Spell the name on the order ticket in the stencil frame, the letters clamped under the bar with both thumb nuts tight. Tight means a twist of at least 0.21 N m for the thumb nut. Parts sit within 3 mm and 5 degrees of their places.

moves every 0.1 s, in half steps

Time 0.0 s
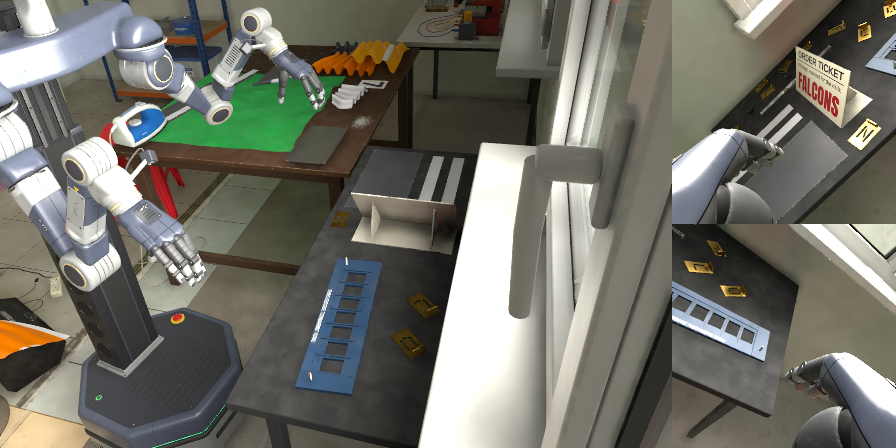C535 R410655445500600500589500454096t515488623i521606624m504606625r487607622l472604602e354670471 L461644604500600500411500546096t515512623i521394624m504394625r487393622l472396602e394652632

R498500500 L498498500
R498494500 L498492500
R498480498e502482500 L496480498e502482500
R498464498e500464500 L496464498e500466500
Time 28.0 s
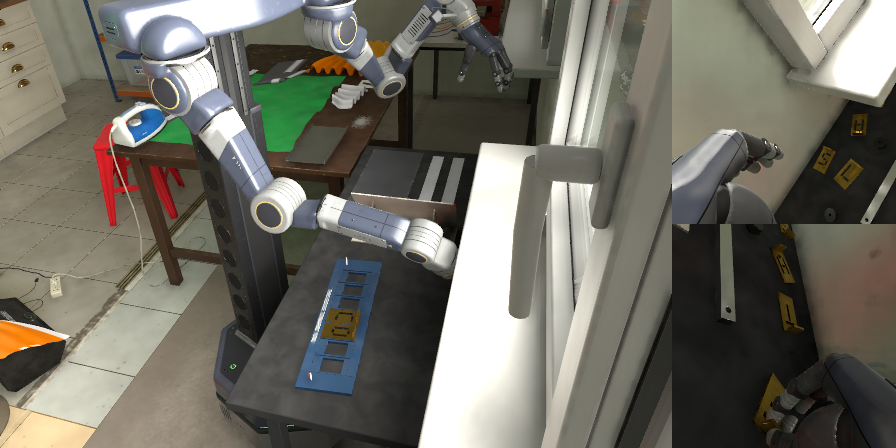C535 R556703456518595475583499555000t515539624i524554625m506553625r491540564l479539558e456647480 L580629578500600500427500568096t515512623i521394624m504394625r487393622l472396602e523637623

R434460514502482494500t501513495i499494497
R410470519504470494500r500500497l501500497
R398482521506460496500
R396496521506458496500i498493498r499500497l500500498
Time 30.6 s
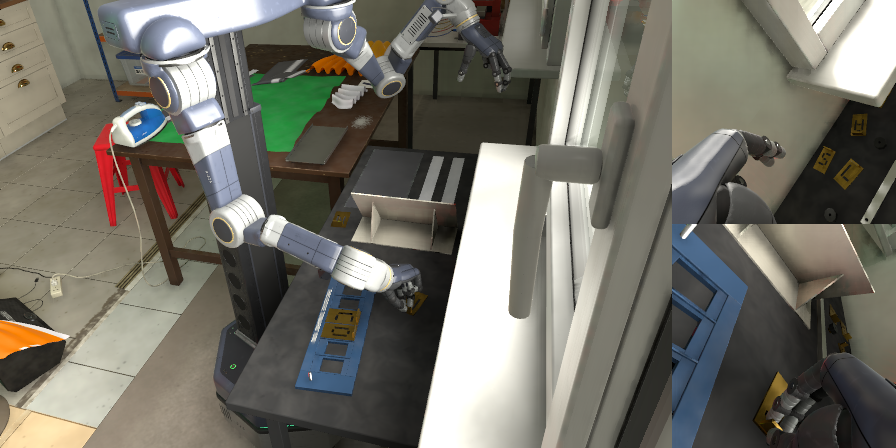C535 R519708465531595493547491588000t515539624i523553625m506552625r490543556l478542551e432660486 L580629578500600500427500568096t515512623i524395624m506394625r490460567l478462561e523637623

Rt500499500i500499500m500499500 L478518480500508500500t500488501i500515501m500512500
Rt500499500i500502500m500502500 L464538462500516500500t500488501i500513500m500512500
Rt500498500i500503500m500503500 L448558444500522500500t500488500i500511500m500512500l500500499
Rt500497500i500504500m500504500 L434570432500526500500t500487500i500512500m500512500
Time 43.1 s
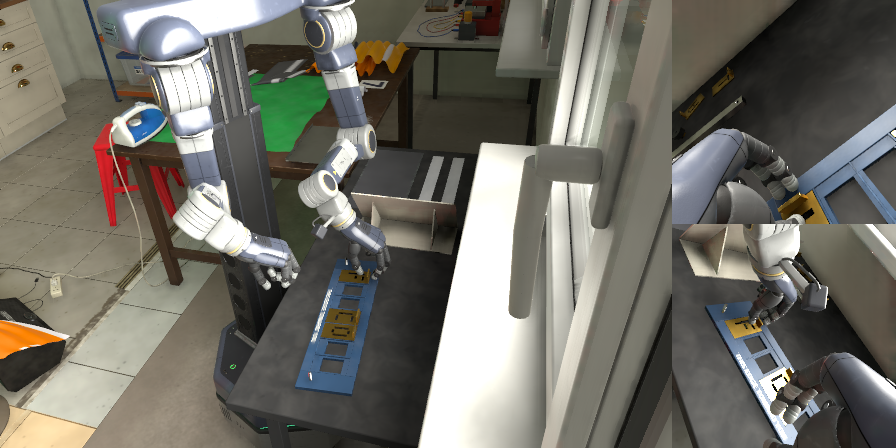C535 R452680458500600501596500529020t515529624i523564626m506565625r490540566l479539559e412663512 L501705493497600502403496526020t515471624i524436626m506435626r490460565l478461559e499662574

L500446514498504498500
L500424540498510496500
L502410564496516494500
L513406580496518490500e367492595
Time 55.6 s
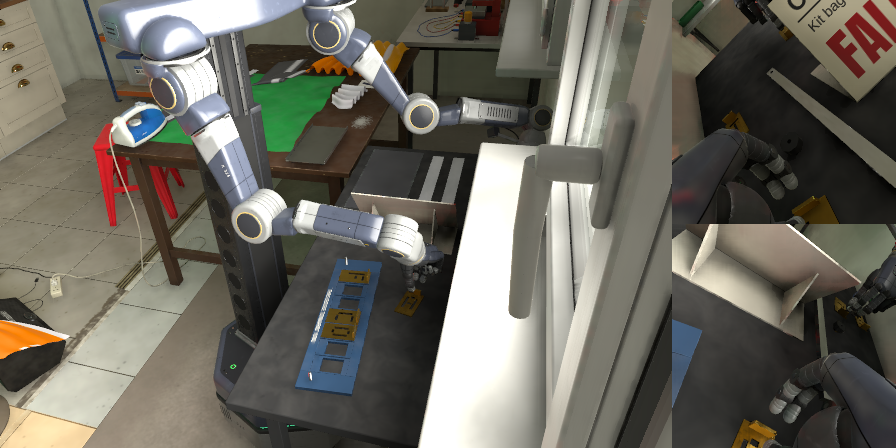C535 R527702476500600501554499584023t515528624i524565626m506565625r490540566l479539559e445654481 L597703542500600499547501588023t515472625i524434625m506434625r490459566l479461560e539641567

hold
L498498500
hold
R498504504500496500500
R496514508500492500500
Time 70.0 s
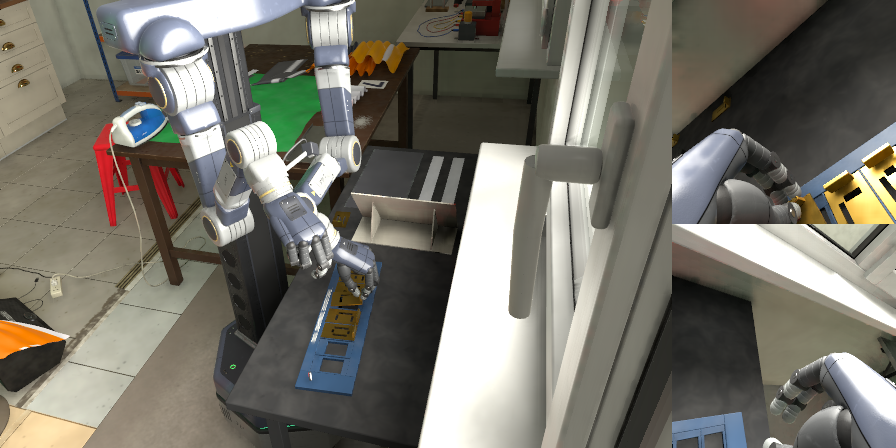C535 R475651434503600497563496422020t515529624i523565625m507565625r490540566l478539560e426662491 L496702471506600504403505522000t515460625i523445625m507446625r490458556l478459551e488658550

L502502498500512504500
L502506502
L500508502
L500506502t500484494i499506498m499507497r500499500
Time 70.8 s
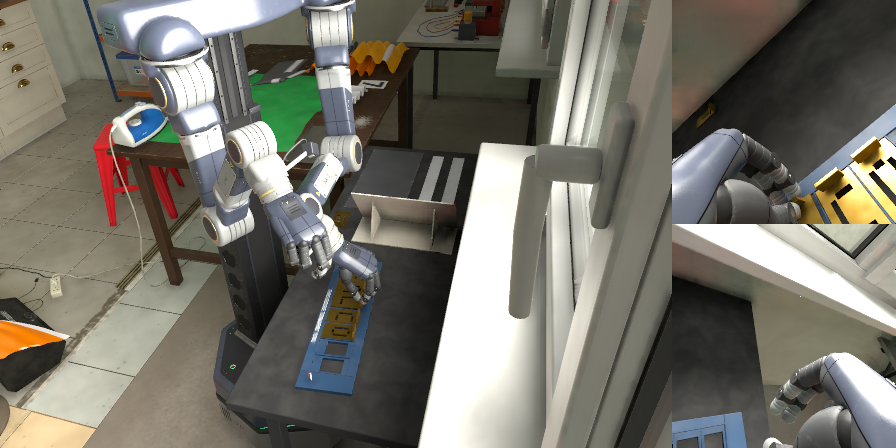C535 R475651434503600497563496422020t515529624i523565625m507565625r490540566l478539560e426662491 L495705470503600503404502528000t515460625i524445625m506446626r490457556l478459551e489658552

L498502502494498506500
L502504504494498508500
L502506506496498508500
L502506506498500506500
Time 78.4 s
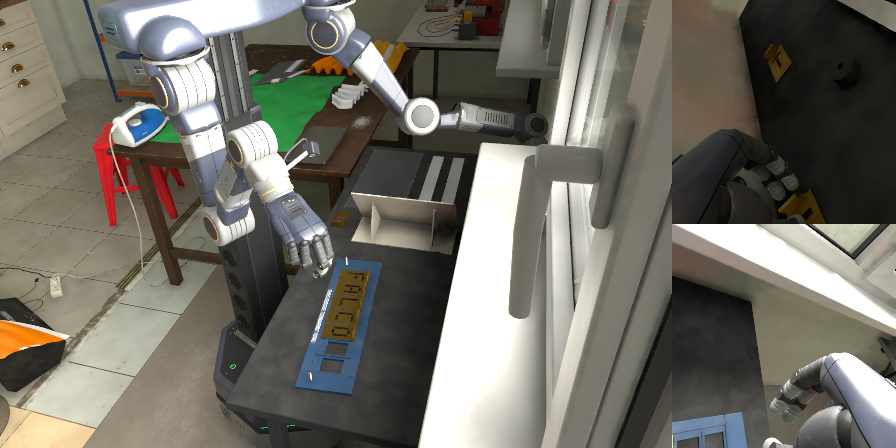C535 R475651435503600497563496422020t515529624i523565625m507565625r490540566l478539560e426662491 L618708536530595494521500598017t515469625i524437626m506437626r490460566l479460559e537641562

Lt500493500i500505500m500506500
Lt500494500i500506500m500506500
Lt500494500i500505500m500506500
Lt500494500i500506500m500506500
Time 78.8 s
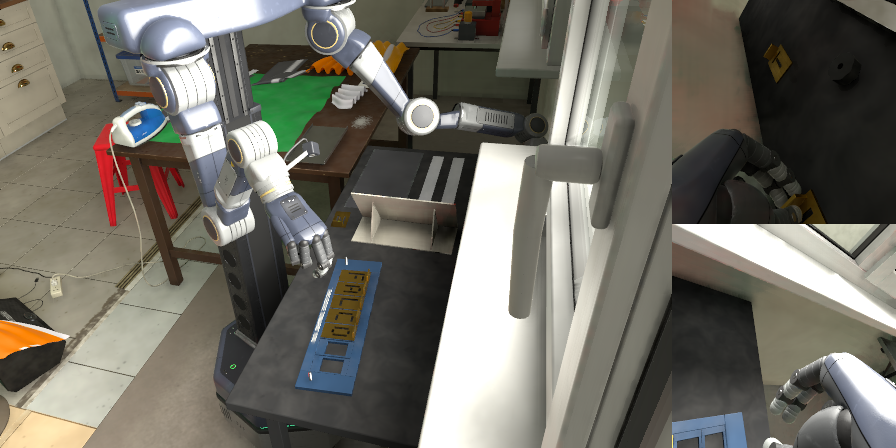C535 R475651435503600497563496422020t515529624i523565625m507565625r490540566l478539560e426662491 L617708536530595494521500598003t515462625i524443626m506444626r490460566l479460559e537641562

Lt500494499i500506499m500506499
Lt500497499i500505500m500502499
Lt501491497i499502499m500504498
Lt501485495i498504498m499506497r500500497l500500498
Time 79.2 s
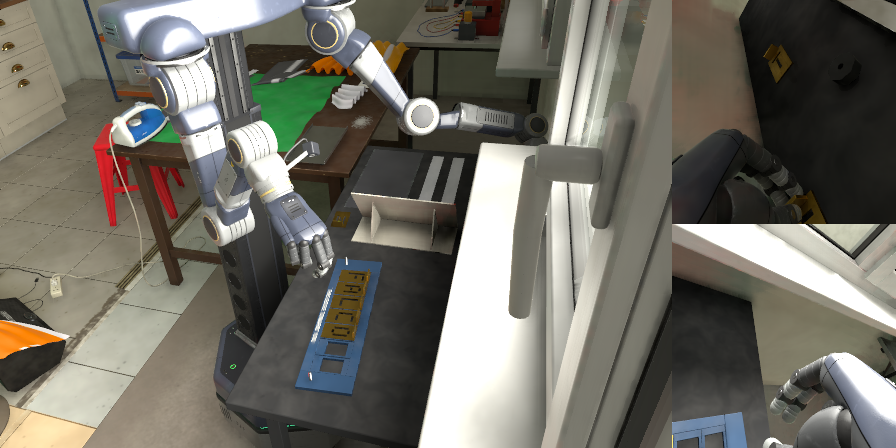C535 R475651435503600497563496422020t515529624i523565625m507565625r490540566l478539560e426662491 L617708536530595494521500598000t515461625i524446626m507446626r490460566l479460559e537641562

Lt502482494i498506497m499508496
Lt502483494r500500497l501500497
L496486500i498508497m499509496r500500497
L492464502l501499498
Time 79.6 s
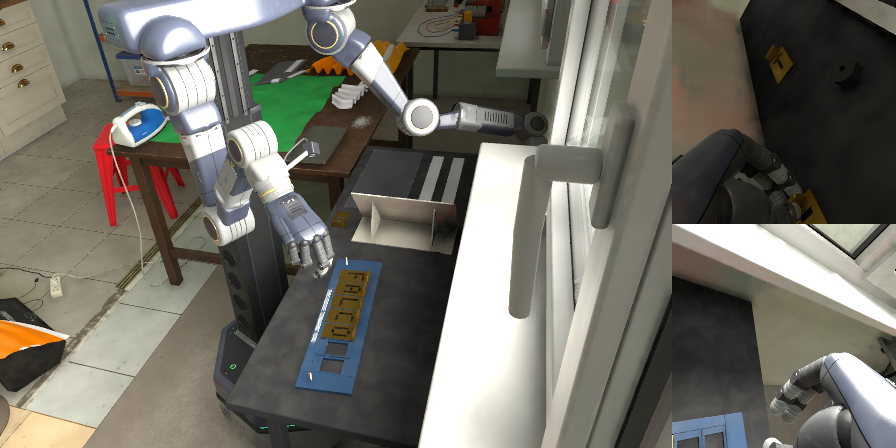C535 R475651435503600497563496422020t515529624i523565625m507565625r490540566l478539560e426662491 L617706536530595494521500598000t515460625i524445626m506446626r490460562l479460556e537642562

L474452512500498500500r500500497l500500498
L438456526500494502500
L416460537498488504500r500499497l500500498
L412450545498476506500
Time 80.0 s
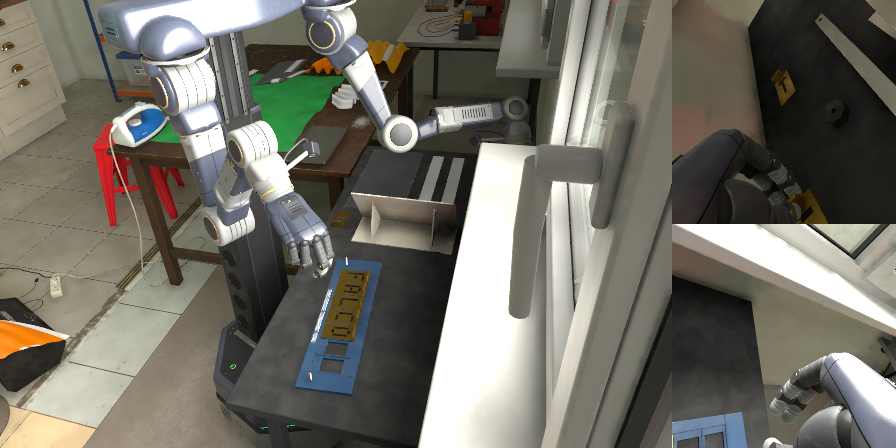C535 R475651435503600497563496422020t515529624i523565625m507565625r490540566l478539560e426662491 L604696543529595495513501599000t515460625i523445626m505446626r490460559l479460553e524651560

L414436549500464508500m500508496r500499498l500499498
L414428553502462510500e428532504
L412426555502462512500t501484494r500499498l500499498e438524508
L406424551500460512500
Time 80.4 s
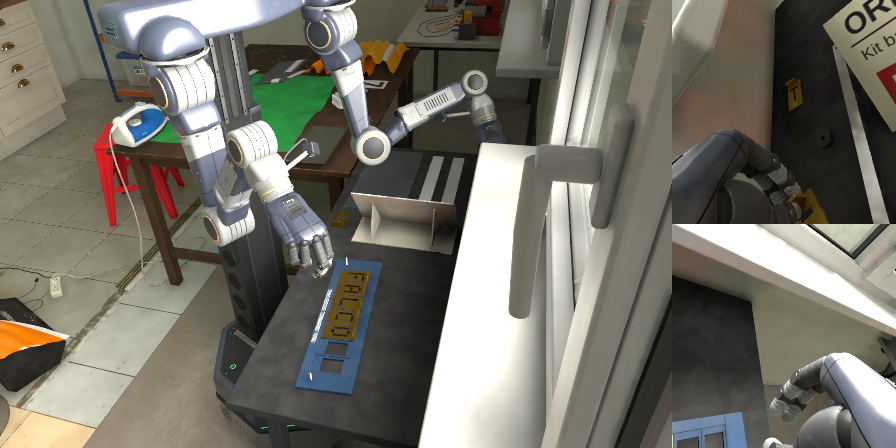C535 R475651435503600497563496422020t515529624i523565625m507565625r490540566l478539560e426662491 L585680555523597504484500599000t515460625i523445626m506446626r490459557l478459551e507659562

L404422543498460510500
L414428529498464508500r499498499l500499500
L428438516498468506500
R500500500 L446454508498476504500
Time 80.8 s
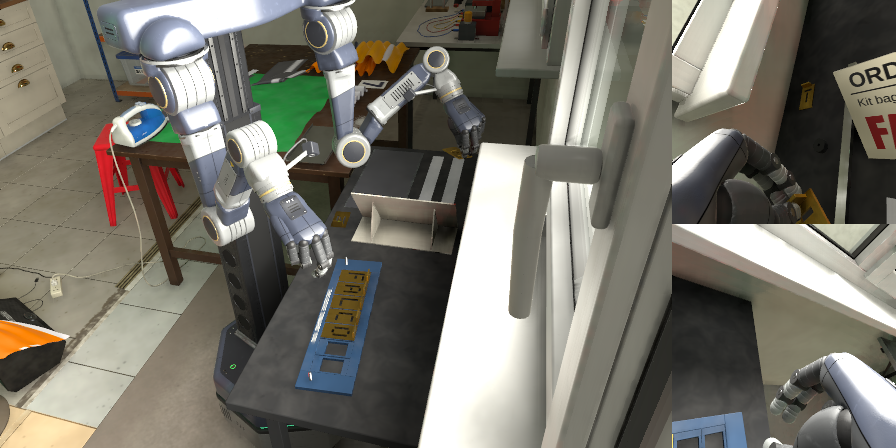C535 R475651435503600497563496422020t515529624i523565625m507565625r490540566l478539560e426662491 L567666560518598507460501591000t515460625i523445626m506446626r490457556l478458551e495662568

L464468504498484504500
L482484504
hold
L498498502
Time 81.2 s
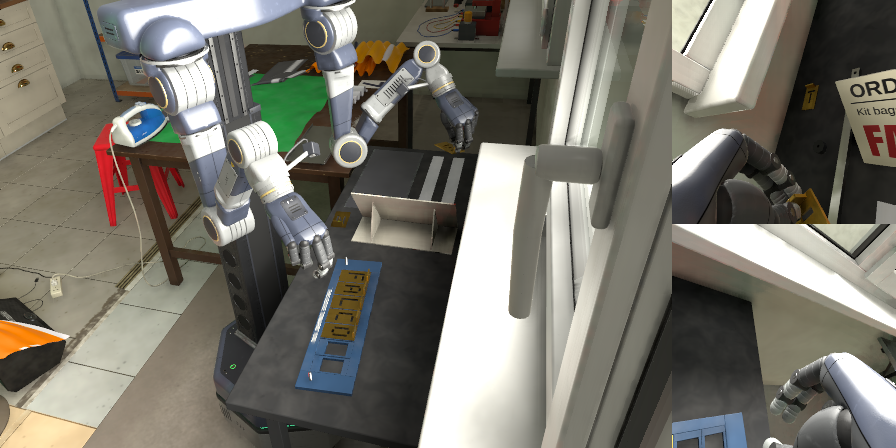C535 R475651434503600497563496422020t515529624i523565625m507565625r490540566l478539560e426662491 L564663561516598507455501589000t515460625i523445626m506446626r489457556l478458551e493663569

hold
hold
B500494501
B500484502
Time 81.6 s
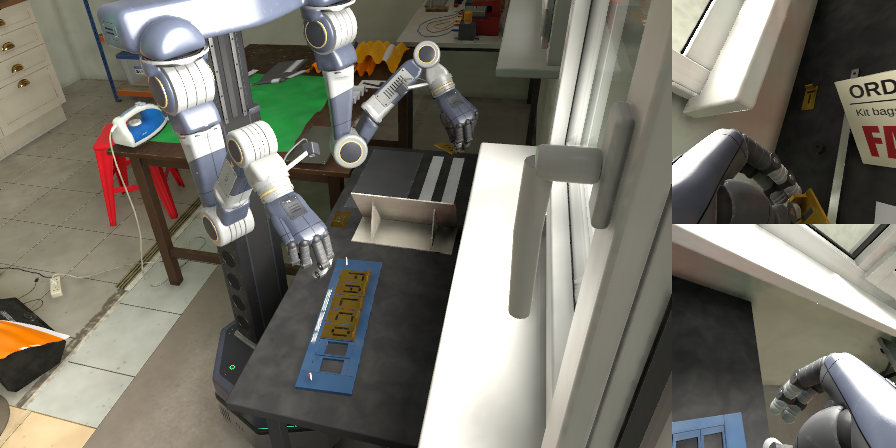C535 R475651434502600496563496423020t515529624i523565625m507565625r490540566l478539560e425662490 L563663560515599507455501589000t515460625i523445626m506446626r489457556l478458551e493662568

B500472504
B501462506
L492496494 B501453507
B501446508
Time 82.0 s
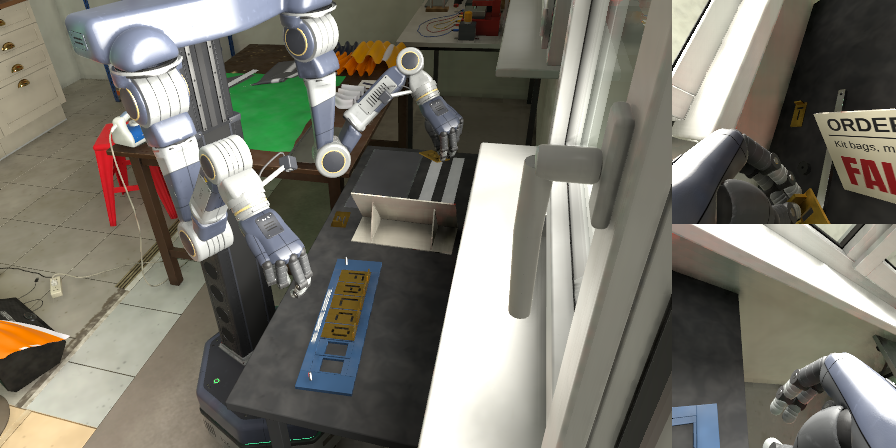C535 R464651420503600497564496424020t515529624i523565625m507565625r490540566l478539560e415662478 L550663548516598508453500589000t515460625i523445626m506446626r489457556l478458551e482663557

B501441509
B501437510
B501436510
B501437509
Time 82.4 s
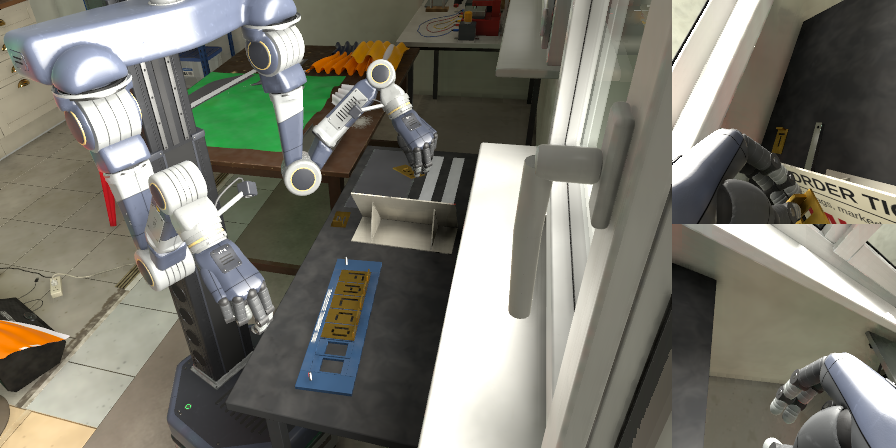C535 R450651401503600497567496426020t515529624i523565625m507565625r490540566l478539560e400662457 L532663531515598508451500587000t515460625i523445626m506446626r489457556l478458551e463662538

B501439509
B501444509
B501451508
B501459506
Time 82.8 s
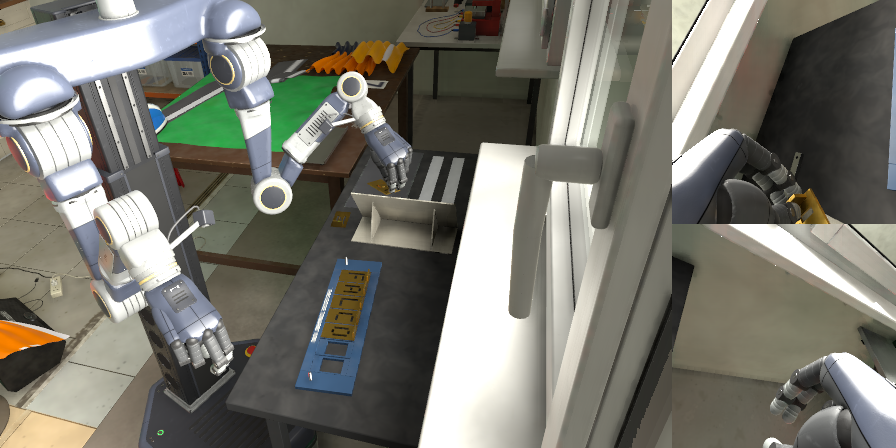C535 R438652383503600497569496427020t515529624i523565625m507565625r490540566l478539560e385662437 L516663515515598509449500586000t515460625i523445626m506446626r489457556l478458551e447662520

B501469504
B500480503
B500491502
hold
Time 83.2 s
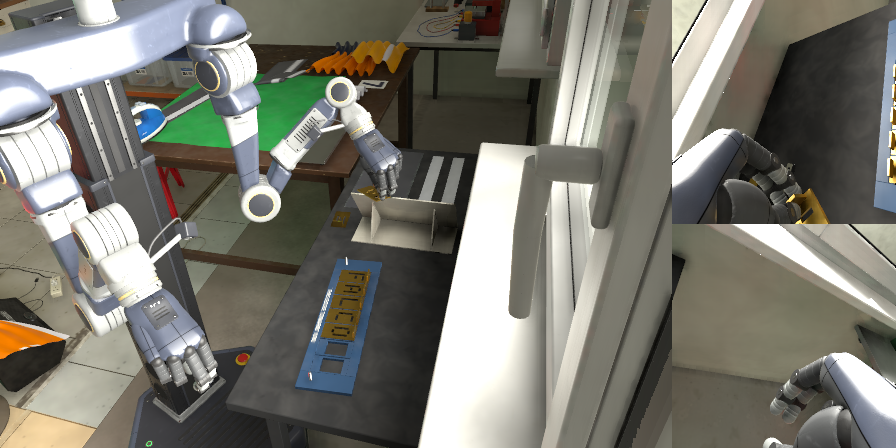C535 R434651377503600497569496428020t515529624i523565625m507565625r490540566l478539560e380662429 L512663510515598509448500585000t515460625i523445626m506446626r489457556l478458551e441662513

hold
Lt500484494
hold
hold
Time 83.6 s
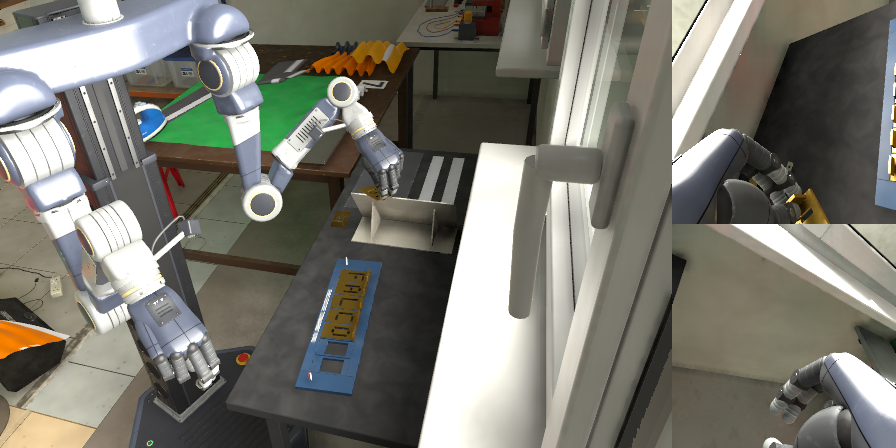C535 R435651378503600497569496428020t515529624i523565625m507565625r490540566l478539560e380662430 L512663511515598509448500585000t515460625i523445626m506446626r489457556l478458551e441662513

hold
hold
hold
L494506484500496498500
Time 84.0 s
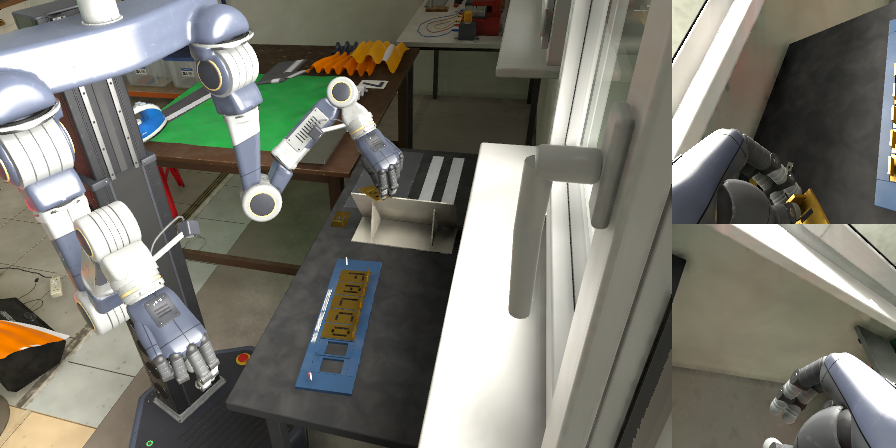C535 R435651378503600497569496428020t515529624i523565625m507565625r490540566l478539560e380662430 L512663510515598509447501585000t514460625i523445626m506446626r489457556l478458551e441663513

L486516460500490498500
L478526434502482496500
L469534412502474494500
L463538398502472492500
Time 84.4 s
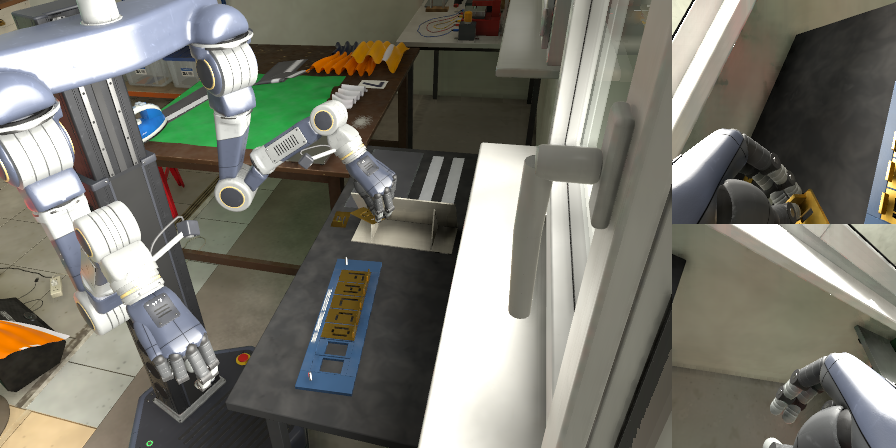C535 R434651378503600497569496428020t515529624i523565625m507565625r490540566l478539560e380662430 L507670494516598513435500576000t514460625i523445626m506446626r489457556l478458551e426663527

L461542390502472490500
L465542388502472490500
L467542390502470492500
L467542390502470492500
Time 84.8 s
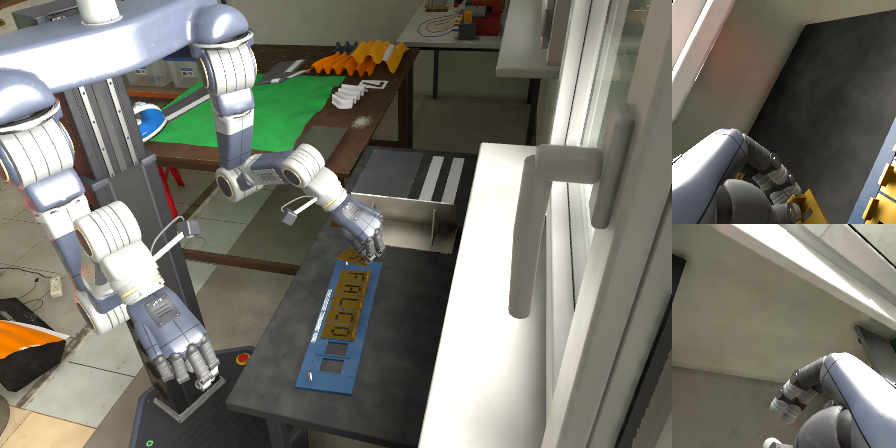C535 R435651378503600497569496428020t515529624i523565625m507565625r490540566l478539560e380662429 L499680470518596519420503560000t514460625i523445626m506446626r489457556l478458551e426662535

L465542390502470492500
L463542390502470494500
L465542392504470494500
L467540392504470494500
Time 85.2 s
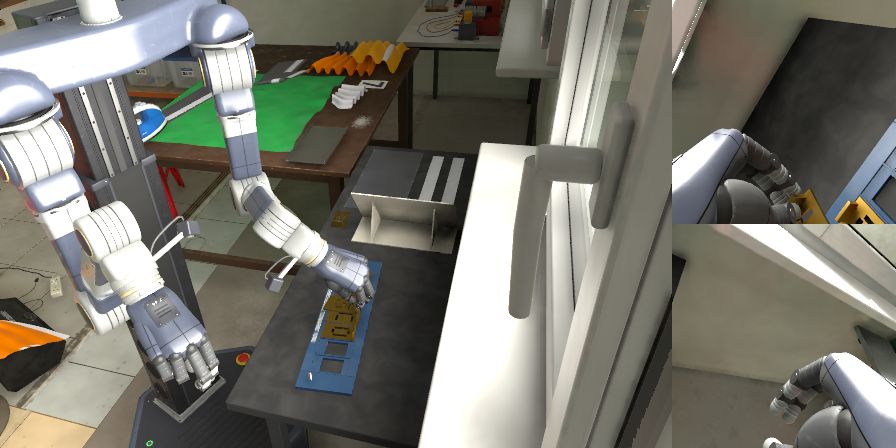C535 R434651378503600497569496428020t515529624i523565625m507565625r490540566l478539560e380662430 L492690446518595527409506540000t514460625i523445626m506446626r489457556l478458551e435663519

L469540392504472496500
L473540406504474496500
L478538428504478498500
L486536460502488500500
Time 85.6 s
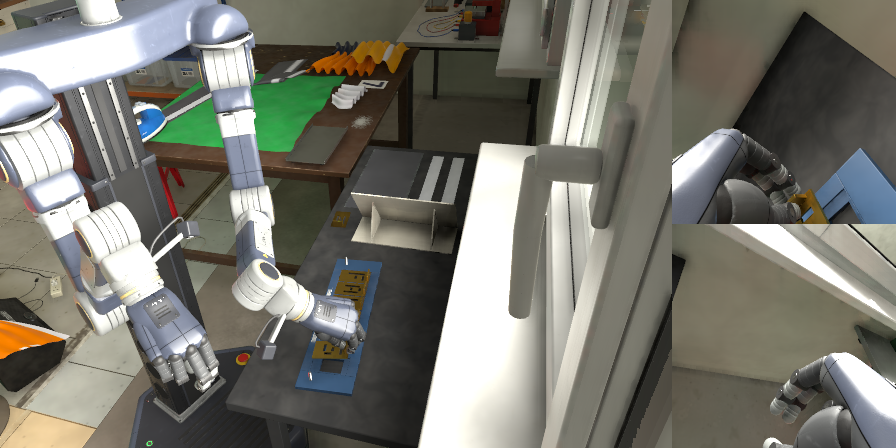C535 R434651377503600497569496428020t515529624i523565625m507565625r490540566l478539560e380662430 L486698427515593533403508523000t514460625i523445626m506446626r489457556l478458551e439658496

L494532484500494500500
L498518498
hold
hold
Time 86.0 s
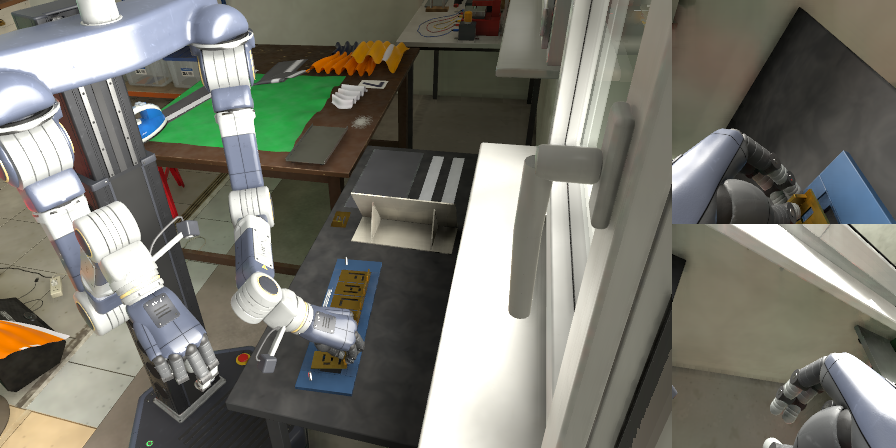C535 R434651378503600497569496428020t515529624i523565625m507565625r490540566l478539560e380662430 L486702426515593533403508522000t514460625i523445626m506446626r489457556l478458551e439657493

hold
hold
hold
L500500504
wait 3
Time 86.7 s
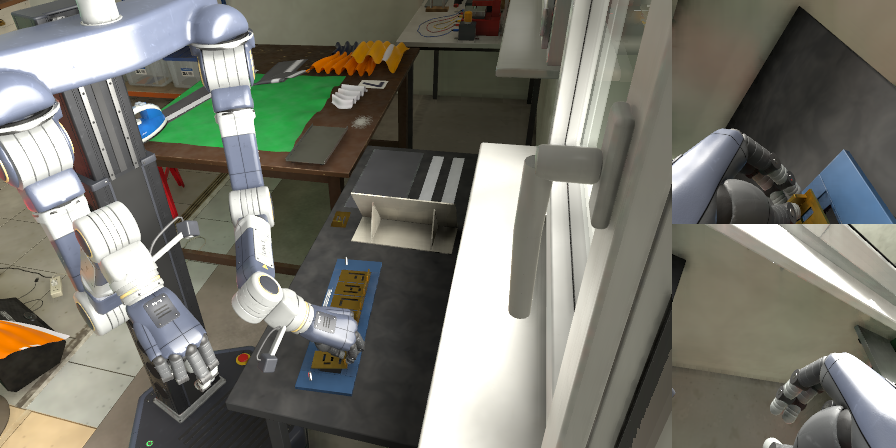C535 R434651378503600497569496428020t515529624i523565625m507565625r490540566l478539560e380662430 L486702426515593533403508522000t514460625i523445626m506446626r489457556l478458551e439657493

L500502502500504502500
L500506502500508506500
L500506502
L500506502500502502500
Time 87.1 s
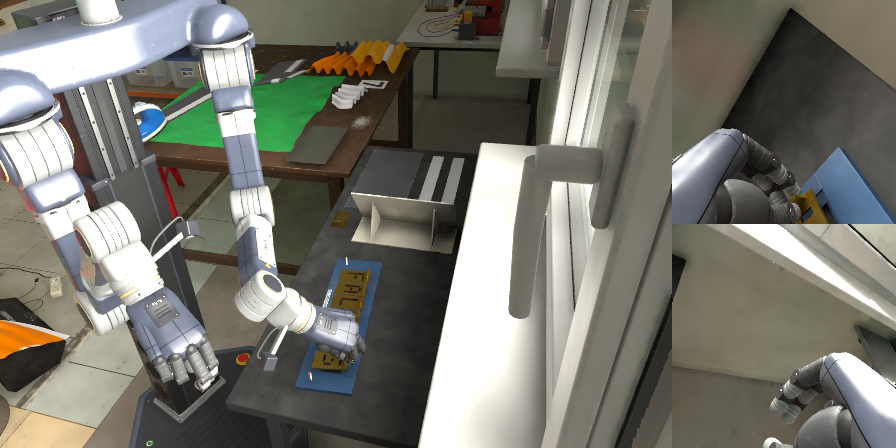C535 R434651378503600497569496428020t515529624i523565625m507565625r490540566l478539560e380662430 L486703426513593533403505525000t514460625i523445626m506446626r489457556l478458551e439658494

L500508502
L500508502
L500504500
L500502500500500502500
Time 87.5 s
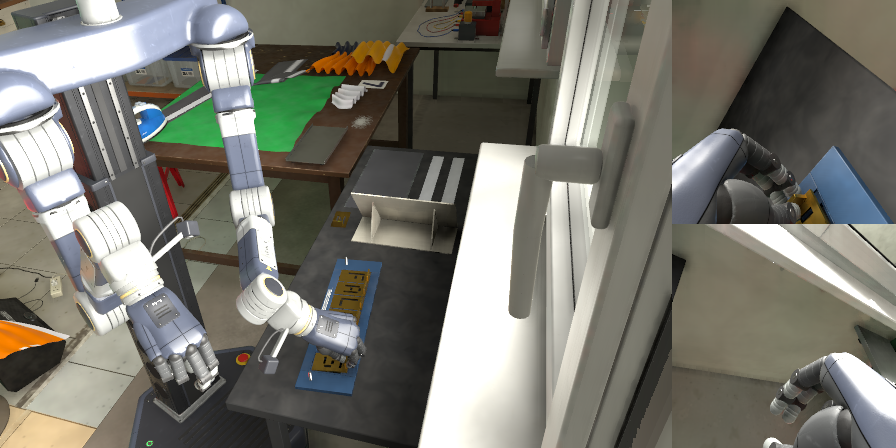C535 R434651378503600497569496428020t515529624i523565625m507565625r490540566l478539560e380662430 L486705426513593533403505526000t514460625i523445626m506446626r489457556l478458551e439658494

L498500500498500504500
L496500500496500504500
L498504502494500504500
L500506504494498506500
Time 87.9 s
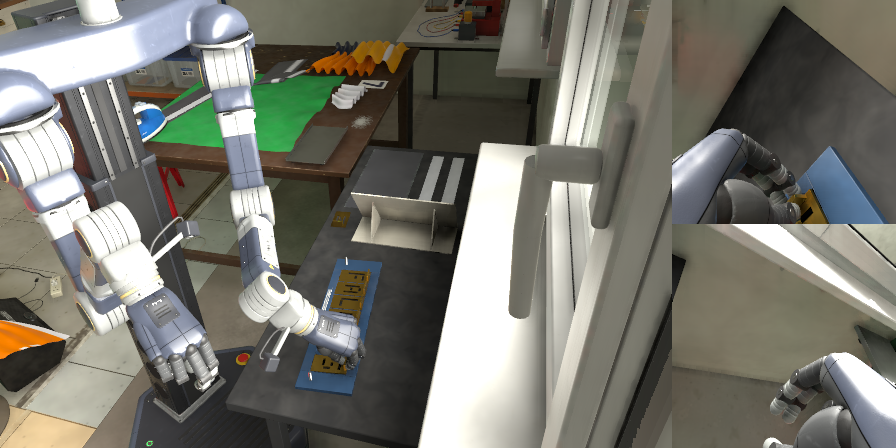C535 R434651378503600497569496428020t515529624i523565625m507565625r490540566l478539560e380662430 L486706426510595530403502525000t514460625i523445626m506446626r489457556l478458551e439658495

L502504504496498508500
L504504504500500508500
L502502504500500504500
hold
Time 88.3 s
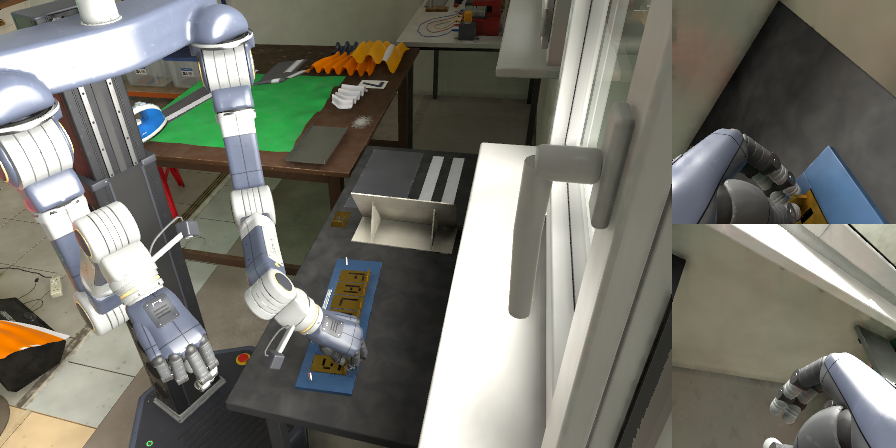C535 R434651378503600497569496428020t515529624i523565625m507565625r490540566l478539560e380662430 L486707426506595529403498525000t514460625i523446625m506446626r489457556l478458551e440658495

L500502504
hold
L500498502
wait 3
Lt500486495i499506497m500507496
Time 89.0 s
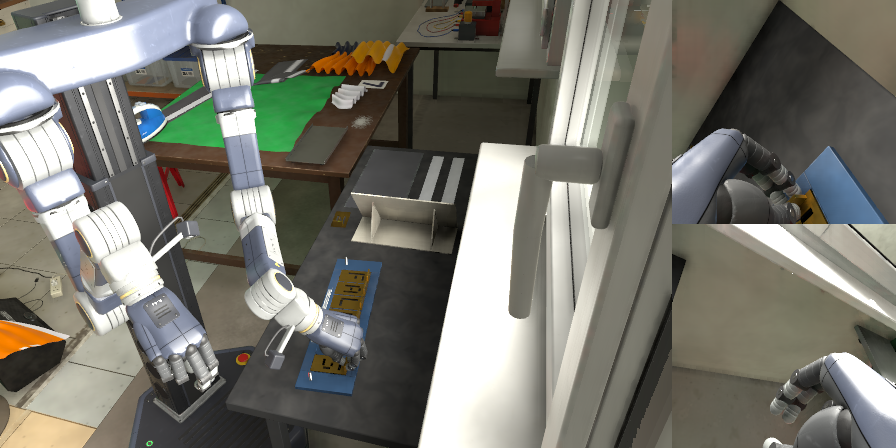C535 R434651378503600497569496428020t515529624i523565625m507565625r490540566l478539560e380662430 L486706426506595529403498525000t514460625i523446625m506446626r489457556l478458551e440658495

L500502504t500494498i500502499m500503498
Lt500501500i500499500m500499500
L500502504t500502500i500498500m499498500
Lt500503500i500497500m500497500
